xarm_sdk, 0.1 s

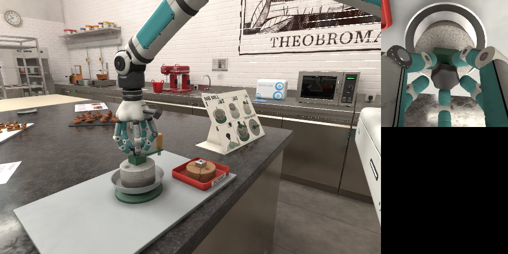R 718 -4 166, 1 0 -100, 83 55 0, 44, tips 0 -30 147, 29 -10 146, 18 24 147, -18 24 147, -29 -10 147. Camera 229 457 411, 51 -82 -27, -85 -53 -1
arm.set_servo_cartesian([717.7, -3.6, 166.2, 179.8, 0.4, 123.5])
arm.set_gripper_position(237)
arm.move_thumb(0.0, -30.0, 146.6)
arm.move_index(28.8, -9.8, 146.5)
arm.move_middle(17.9, 24.2, 146.9)
arm.move_ring(-17.5, 24.3, 146.7)
arm.move_little(-29.0, -9.5, 146.6)

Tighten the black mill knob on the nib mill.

arm.set_servo_cartesian([718.0, -3.2, 166.3, 180.3, 0.2, 147.8])
arm.move_thumb(0.0, -30.1, 146.5)
arm.move_index(28.4, -9.6, 146.3)
arm.move_middle(17.8, 24.1, 146.9)
arm.move_ring(-17.9, 24.6, 146.5)
arm.move_little(-29.6, -9.8, 145.9)
